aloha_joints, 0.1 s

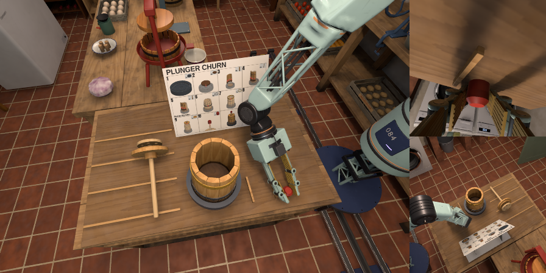R joints 7 58 104 52 63 -162, 685 157 859, -30 74 -60, -93 -38 0, 48. Torso joints 155. Camera 1009 291 1593, -6 -50 -86, -99 16 -2
[0.125, 1.004, 1.820, 0.899, 1.107, -2.835, 0.27, 0.155]

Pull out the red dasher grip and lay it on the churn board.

[0.124, 0.997, 1.823, 0.896, 1.103, -2.831, 0.27, 0.155]
